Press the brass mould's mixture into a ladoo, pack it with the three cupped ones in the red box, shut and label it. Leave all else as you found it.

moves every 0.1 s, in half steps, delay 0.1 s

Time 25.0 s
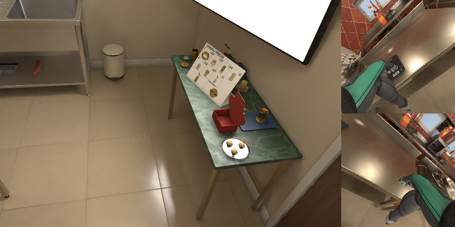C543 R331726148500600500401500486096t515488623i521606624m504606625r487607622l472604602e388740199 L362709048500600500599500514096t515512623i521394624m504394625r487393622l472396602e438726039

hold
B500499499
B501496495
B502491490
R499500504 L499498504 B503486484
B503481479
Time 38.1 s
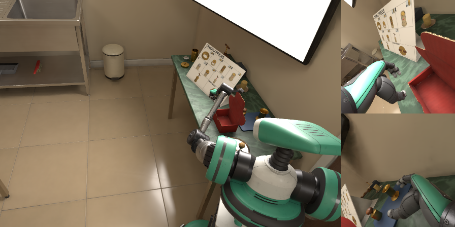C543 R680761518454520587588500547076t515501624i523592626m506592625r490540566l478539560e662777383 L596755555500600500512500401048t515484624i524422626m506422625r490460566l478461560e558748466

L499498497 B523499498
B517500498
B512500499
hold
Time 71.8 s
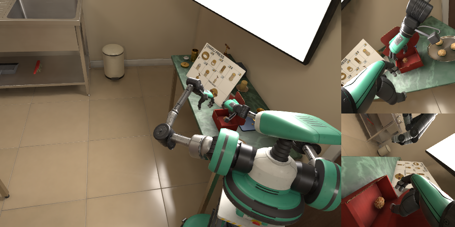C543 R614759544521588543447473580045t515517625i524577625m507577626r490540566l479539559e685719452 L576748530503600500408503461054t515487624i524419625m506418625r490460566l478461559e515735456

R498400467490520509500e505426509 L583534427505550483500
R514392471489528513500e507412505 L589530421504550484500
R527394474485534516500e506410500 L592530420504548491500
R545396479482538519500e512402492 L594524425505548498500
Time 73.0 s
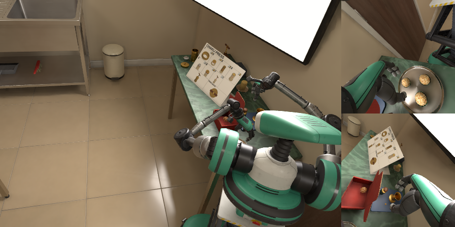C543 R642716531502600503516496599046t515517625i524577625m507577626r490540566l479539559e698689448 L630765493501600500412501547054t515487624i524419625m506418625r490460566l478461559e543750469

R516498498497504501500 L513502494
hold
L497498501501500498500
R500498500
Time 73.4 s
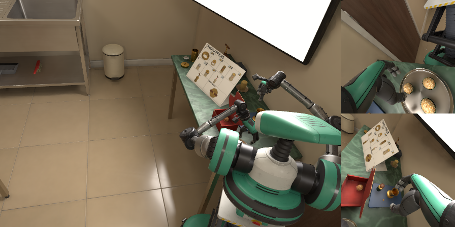C543 R648715530500600500521499598046t515517625i524577625m507577626r490540566l479539559e701690447 L634766492499600500416499554054t515487624i524419625m506418625r490460566l478461559e549750471

hold
hold
hold
L499520502
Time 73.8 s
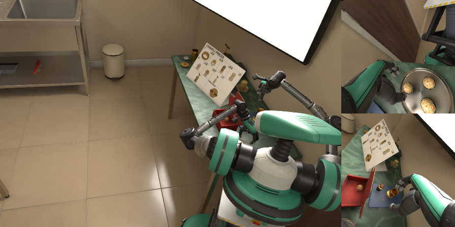C543 R648715531500600500521499598046t515517625i524577625m507577626r490540566l479539559e701690447 L634766492500600500416500554054t515487624i524419625m506418625r490460566l478461559e549750471

L500540506
L502550507
L502550507
L501544503
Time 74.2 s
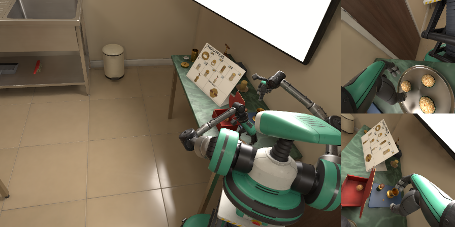C543 R648715531500600500521499598046t515517625i524577625m507577626r490540566l479539559e701690447 L634774493500600500416500554054t515487624i524419625m506418625r490460566l478461559e548753469

L500536500
L500524500
L500516500
hold
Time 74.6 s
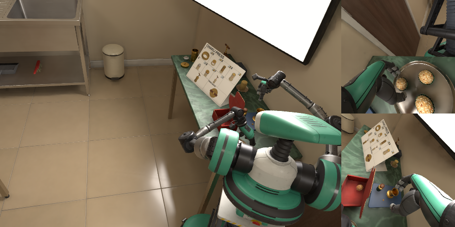C543 R648715531500600500521499598046t515517625i524577625m507577626r490540566l479539559e701690447 L635780493500600500416500554054t515487624i524419625m506418625r490460566l478461559e548754468

hold
hold
Lt500494500i500505500m500505500
L498500499498500499500
Li500505500m500505500
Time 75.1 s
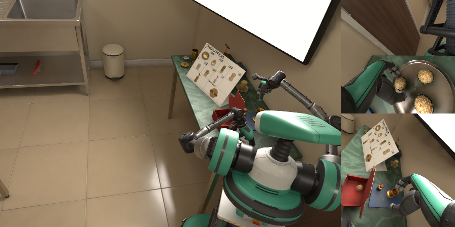C543 R648715531500600500521499598046t515517625i524577625m507577626r490540566l479539559e701690447 L635781493500600500416500554048t515484624i524421625m506421625r490460566l478461559e547754467

Lt500496500i500505500m500505500
Li500505500m500505500
Lt500497500i500505500m500505500
Lt500497500i500505500m500505500
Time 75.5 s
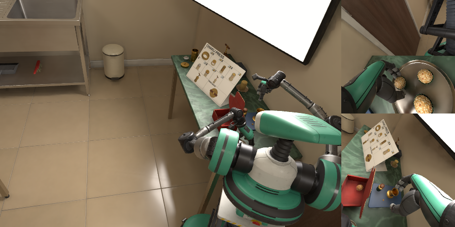C543 R648715531500600500521499598046t515517625i524577625m507577626r490540566l479539559e701690447 L634782493500600499416500554039t515480624i524427625m506427625r490460566l478461559e547754467

Lt500501500i500499500m500505500
Li500501500m500501500
Lt501495499i499502499m500501499
Lt501490499i499505500m500502499r500500497l501500498
Lt501492499i500503499
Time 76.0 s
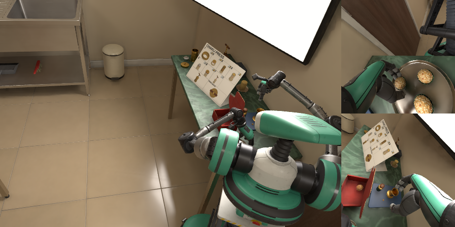C543 R648715531500600500521499598046t515517625i524577625m507577626r490540566l479539559e701690447 L634781493500600500416500554036t515480624i524429625m506430625r490460566l478461559e547754467

Lt500492499i500504499m500503499r500500497l501500497
L500494500t500493499r500500497
L500488500t500492499i499505500m500504499r500500497l500500498
L499478502r500500497l500500498
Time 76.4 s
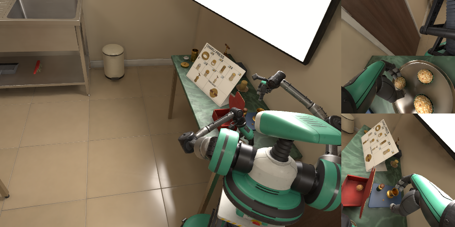C543 R648715531500600500521499598046t515517625i524577625m507577626r490540566l479539559e701690447 L634781493500600500416500554034t515479624i524429625m506430625r490460562l479461556e547754467

L497468501i499505499r500500497l500499498
L479456509501508492500t501491499l500499498
L445444525500526478500r500499498l500499498
L419438548498536471500t501490498m500504499l500499498
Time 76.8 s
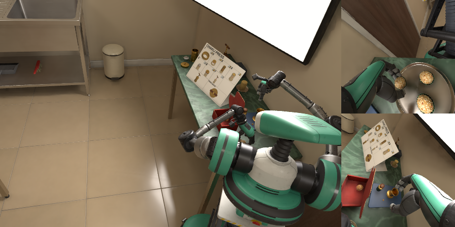C543 R648715531500600500521499598046t515517625i524577625m507577626r490540566l479539559e701690447 L632773495504600500418503557034t515479624i524430625m506431625r491460559l479460553e544752468

L413436573498536471500t501489498i500506499r499499498
L426442595500528485500t501488498m500505499r499499499l500499499e499450540
Re501492498 L444456614502516501500e513422561
L461474620502506516500i499506499r500498499e528412565
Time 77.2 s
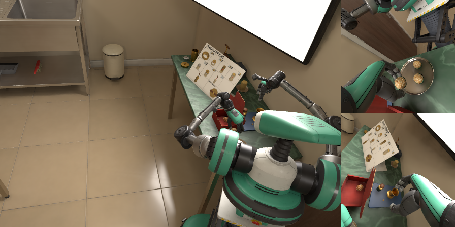C543 R648715530501600501521499598046t515517625i524577625m507577626r490540566l479539559e701690447 L617762508520598497434516573034t515479624i524430625m506431625r490459557l478459551e542746472

L472492614504498523500e546420557
L484508599506496524500e561442546
L491516582505496521500e568454535
L497516557504498517500
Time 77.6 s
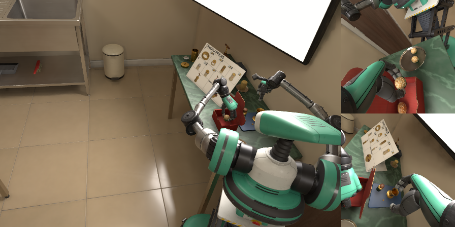C543 R648715531501600501521499598046t515517625i524577625m507577626r490540566l479539559e701689447 L610760533505600498433505574033t515479624i524430625m506431625r490457556l478458551e554728486

hold
L500502506
hold
hold
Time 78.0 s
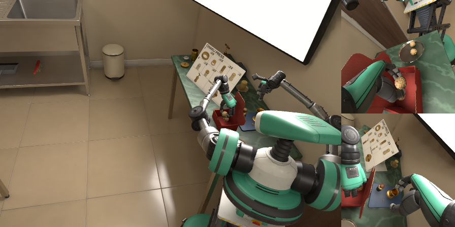C543 R648715531500600501521499598046t515517625i524577625m507577626r490540566l479539559e701689447 L609762539500600500432500574033t515479624i524430625m506431625r490457556l478458551e558725487

L503532497
L506562496
L506578496
L503574497
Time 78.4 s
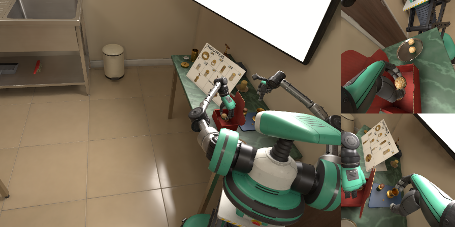C543 R648715531500600500521499598046t515517625i524577625m507577626r490540566l479539559e701689447 L610770538500600500432500574033t515479624i524430625m506431625r490457556l478458551e559729486

L501560498
L501542498t500492498i499504499m500503499
L501522498t500497500i500501500m500501500
Lt500501500i500499500m500499500
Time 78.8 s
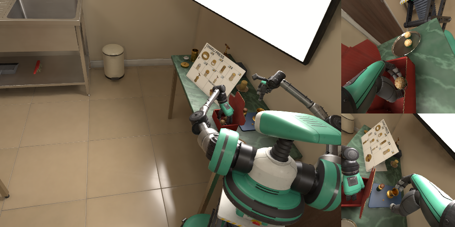C543 R648715531500600500521499598046t515517625i524577625m507577626r490540566l479539559e701689447 L610782538500600500432500574034t515479624i524430625m506431625r490457556l478458551e560733485

Lt500501500i500499500m500499500
Lt500502500i500498500m500498500
Lt500502500i500498500m500498500
Lt500504500i500495500m500494500r500501501l500501501
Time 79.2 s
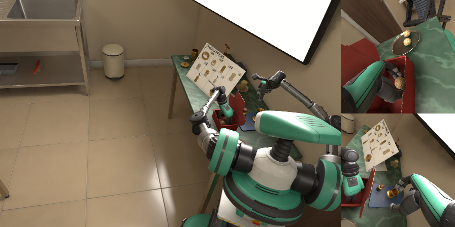C543 R648715531500600500521499598046t515517625i524577625m507577626r490540566l479539559e701689447 L611782538500600500432500574038t515481624i524428626m506429626r490457556l478458551e560733485

Lt500502500r500501502l500500503
Lr500502506l500501503
Lr500501504l501503504
L500492500l501502504
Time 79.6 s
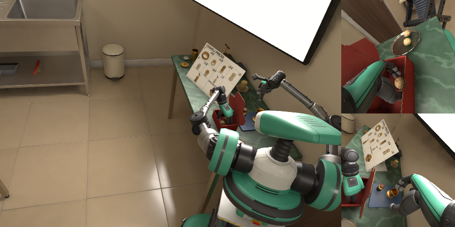C543 R648715531500600501521499598046t515517625i524577625m507577626r490540566l479539559e701689447 L611782538500600500432500574045t515483624i524423626m506423626r490459560l478459554e560733485

L498464499r500500502l500500503
L498432499l500499503
L500412500r500500502l500500502
L500416500r500500502
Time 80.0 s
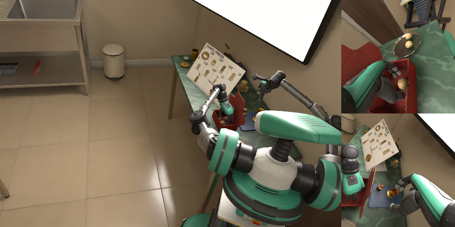C543 R648715531500600500521499598046t515517625i524577625m507577626r490540566l479539559e701689447 L610775538500600500432500574046t515483624i524423626m506423626r490459563l478460558e559731486

L499446502r500500502
Lr500500502
hold
hold
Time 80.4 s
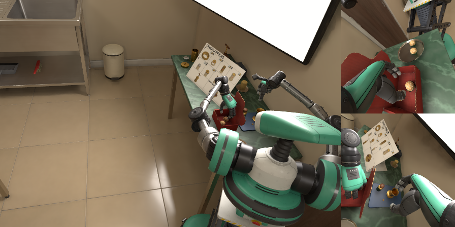C543 R648715531500600500521499598046t515517625i524577625m507577626r490540566l479539559e701689447 L610764538500600500432500574046t515483624i524423626m506423626r490459565l478461559e559727487

L500498483494482500500t500502500i499498500m500498500e473508492
L499494465487462501500t500504500i499496500m500496500
L493494446484448502500i500496500
L492494432482444502500
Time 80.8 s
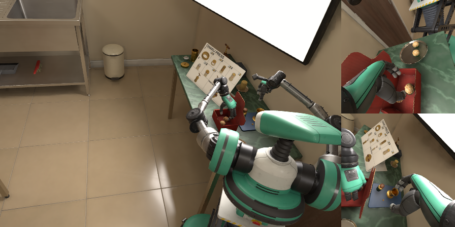C543 R648715531500600500521499598046t515517625i524577625m507577626r490540566l479539559e701689447 L610763535500600496423502564049t515485625i523421626m506421626r490459566l478461559e553729485

L494494427480440501500
L497496430478438500500
L500498434479438498500
L502498436477438497500e416494441
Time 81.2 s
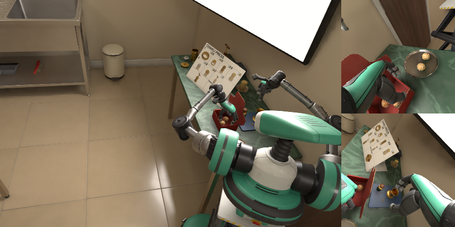C543 R648715531500600500521499598046t515517625i524577625m507577626r490540566l479539559e701689447 L609762519504598482402508521053t515487624i524419626m506419626r490459566l478461559e531736472

L506500436475440497500e421482443
L512504438475444497500
L515512439476450495500
L516516444478456496500
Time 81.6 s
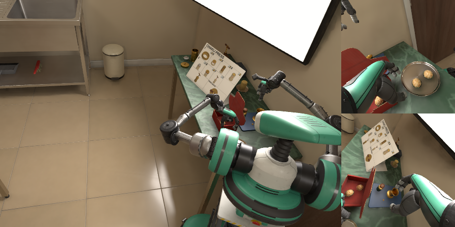C543 R648715531500600500521499598046t515517625i524577625m507577626r490540566l479539559e701689447 L611763505516594470403509478053t515487624i524419626m506419626r490459566l478461559e517732461

L514516454480462496500
L512514464484466498500
L508508480490480498500
hold
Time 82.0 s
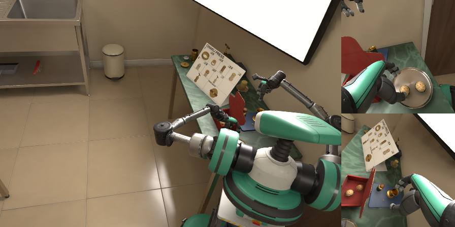C543 R648715531500600500521499598046t515517625i524577625m507577626r490540566l479539559e701689447 L614766497526590464411507454053t515487624i524419626m506419626r490459566l478461559e511727456

hold
L500500500500500500500
hold
hold
L502520501
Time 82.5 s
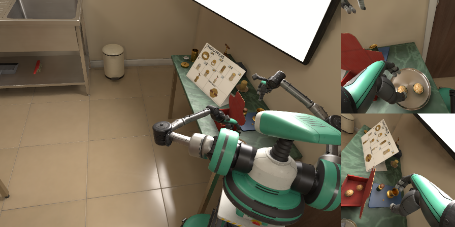C543 R648715531500600500521499598046t515517625i524577625m507577626r490540566l479539559e701689447 L615766496527589463413506451053t515487624i524419626m506419626r490459566l478461559e511727455

L503540499
L503552499
L503550499
L503544499
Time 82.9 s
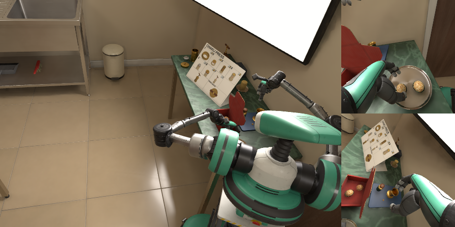C543 R648715531500600500521499598046t515517625i524577625m507577626r490540566l479539559e701689447 L615774496527589463413506451053t515487624i524419626m506419626r490459566l478461559e512731455

L501534498
L498524499
L498516499
L500510500
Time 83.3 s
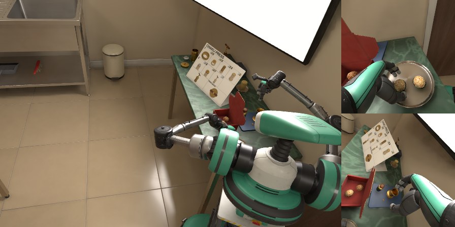C543 R648715531500600501521499598046t515517625i524577625m507577626r490540566l479539559e701689447 L615781496527589463413506451053t515487624i524419626m506419626r490459566l478461559e513733454

hold
hold
Lt500496500i500503500m500504500
Lt500494500i500505500m500506500
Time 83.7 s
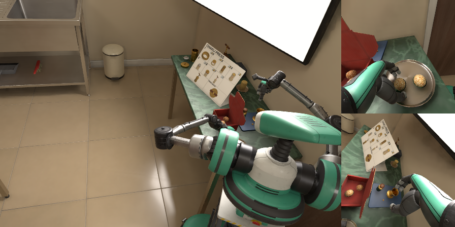C543 R648715531500600501521499598046t515517625i524577625m507577626r490540566l479539559e701689447 L615782496527589463413506451052t515487624i524419626m506420626r490459566l478461559e513733454

Li500505500
Lt500495500i500505500m500506500
Lt500496500i500505500m500506500
Lt500496500i500506500m500506500
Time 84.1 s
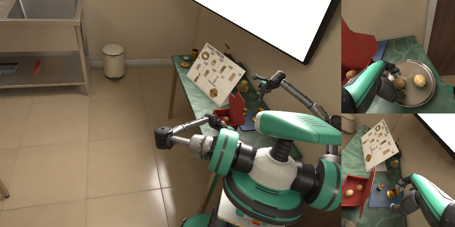C543 R648715531500600500521499598046t515517625i524577625m507577626r490540566l479539559e701689447 L615782496527589463413506451038t515480625i524426626m506428626r490459566l478461559e513733454

Lt500496500i500506500m500506500
Lt500501500i500506500m500501499
Lt500501500i500506500
Lt500498500i500501500m500502499
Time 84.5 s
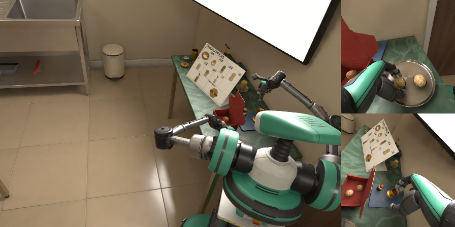C543 R648715531500600501521499598046t515517625i524577625m507577626r490540566l479539559e701689447 L615782496527589463413506451035t515481625i524432626m506430626r490459566l478461559e513733454

Lt501491498i499501499m500505499
Lt501487498i499502499m500506499r500500497l501500498
Lt501489498i499504499
L501498498r500500497l501499497
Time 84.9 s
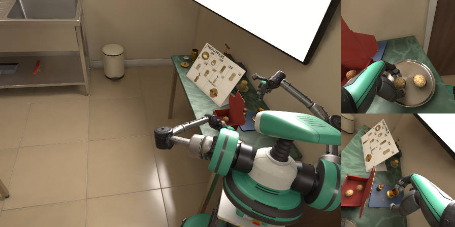C543 R648715531500600500521499598046t515517625i524577625m507577626r490540566l479539559e701689447 L615782496527589463413506451032t515478624i524432625m506431626r490459564l479461558e513733454

L501492498m500506498r500500497
L498484499m500507498l500500498
L498472499r500500497l500500498
L500460504500498500500t500490498l500500498
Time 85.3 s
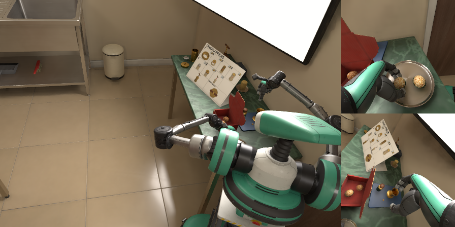C543 R648715531500600500521499598046t515517625i524577625m507577626r490540566l479539559e701689447 L615780495527589463413506451032t515478624i524433625m506431626r490459561l479460555e512732454

L505442530502490501500i500504499r500499497l500499498
L508426561504482500500l500499498
L506422588506472496500r500499498l500499498
L502430604507464494500i499504499r499499498e518496526
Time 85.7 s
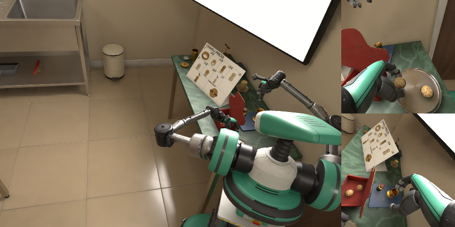C543 R648715531500600501521499598046t515517625i524577625m507577626r490540566l479539559e701689447 L616765507532590469420508441032t515478624i524433625m506431626r490458557l479459552e514730458

L500454610505462493500t500489498l500499499e523504528
L504482605502464494500t500488498i499505499m500508497r500499499
L510508590502468494500
L514518572501474496500
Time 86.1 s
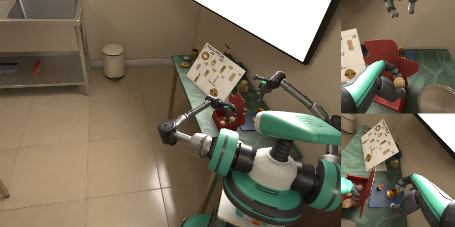C543 R648715531501600501521499598046t515517625i524577625m507577626r490540566l479539559e701689447 L617759526541589479435512425031t515478624i524433625m506431626r490458556l478458551e518732462

L509516542501484498500
hold
L500502500
L501500498503498499500
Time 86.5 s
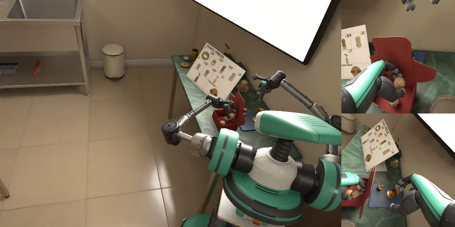C543 R648715531500600501521499598046t515517625i524577625m507577626r490540566l479539559e701689447 L619762534544588483443513419031t515478624i524433625m506431625r490457556l478458551e523735465

hold
hold
L498532499
L496564499499502502500
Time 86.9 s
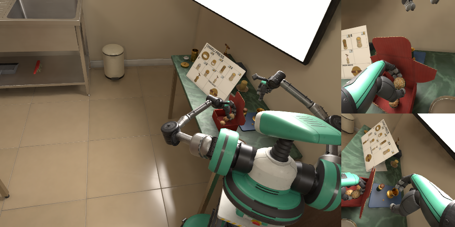C543 R648715531500600501521499598046t515517625i524577625m507577626r490540566l479539559e701689447 L619764534545588484443514419031t515478624i524433625m506431625r490457556l478458551e522736464

L496580500
L495576502
L496564499
L499544497t500491498i500503499m500506498
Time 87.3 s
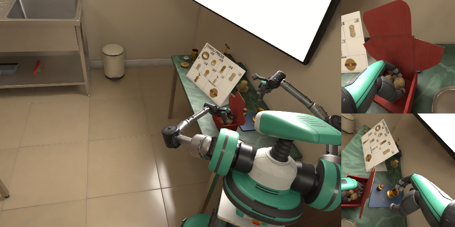C543 R648715531500600500521499598046t515517625i524577625m507577626r490540566l479539559e701689447 L618780534544588483443513419031t515478624i524433625m506431625r490457556l478458551e524741462

L501522498t500497500i500501500m500502500
Lt500501500i500499500m500499500
Lt500501500i500498500m500499500
Lt500502500i500498500m500498500
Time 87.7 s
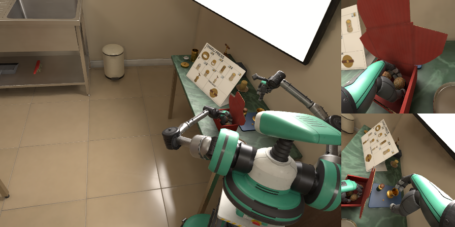C543 R648715531500600501521499598046t515517625i524577625m507577626r490540566l479539559e701689447 L618782534544588484443514419034t515480625i524432625m506430626r490457556l478458551e524742462

Lt500502500i500497500m500498500
Lt500504500i500494500m500494500r500501501l500501501
Lt500502500i500494500m500495500r500503503l500500503
Lr500502506l500502505
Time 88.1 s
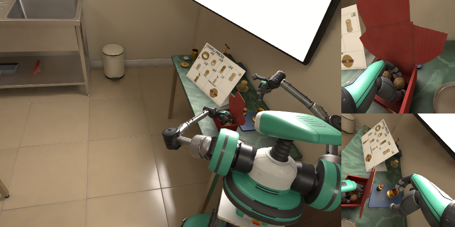C543 R648715531500600500521499598046t515517625i524577625m507577626r490540566l479539559e701689447 L618783534544588484443513419043t515483625i524426625m506425626r490459557l478459552e524742462

Lt500499500l500501503
L500492500r500500503l501502504
L500464500r500500502
L500430500r500500502l501501503
